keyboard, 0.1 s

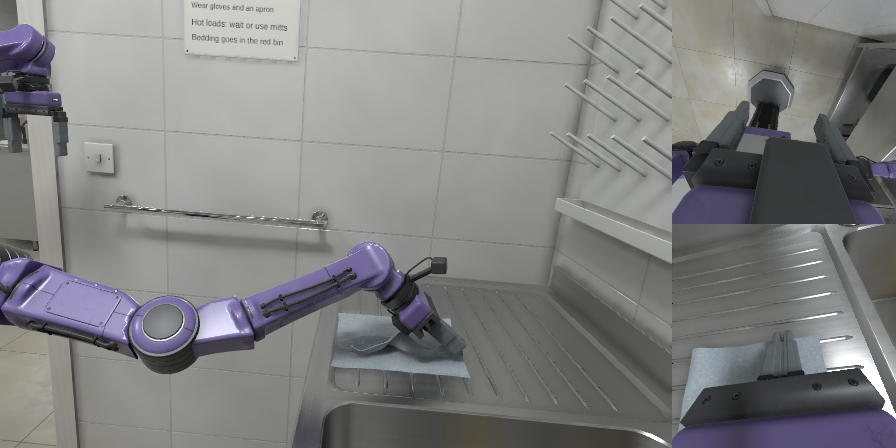R 239 373 708, 78 62 -3, -4 0 -100, 2. L -649 108 973, 0 100 0, 100 0 -6, 94. Camera 1302, 2 23 97, 100 -7 0

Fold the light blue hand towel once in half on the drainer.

R> f1 x2
